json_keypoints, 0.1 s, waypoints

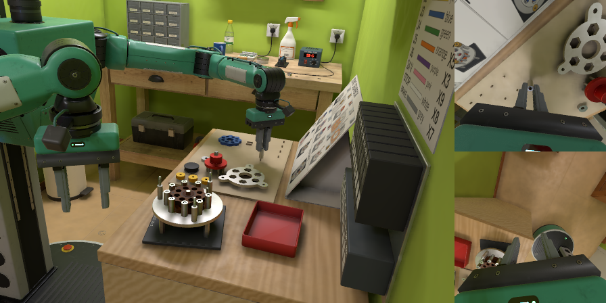R 460 -431 182, 0 0 -100, -88 -48 0, 46. L 672 184 57, 0 0 -100, -78 -63 0, 12. Camera 766 -878 503, -17 90 -41, 98 21 6
{"right": {"points": [460.3, -431.3, 302.5, 489.3, -415.4, 182.5, 431.3, -447.1, 182.5]}, "left": {"points": [672.6, 183.3, 176.9, 659.7, 173.7, 56.9, 685.0, 193.9, 56.9]}}

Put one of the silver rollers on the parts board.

{"right": {"points": [460.5, -431.8, 302.4, 489.2, -415.6, 182.4, 431.3, -447.3, 182.4]}, "left": {"points": [672.8, 183.0, 169.5, 660.5, 173.9, 49.5, 684.0, 192.8, 49.5]}}
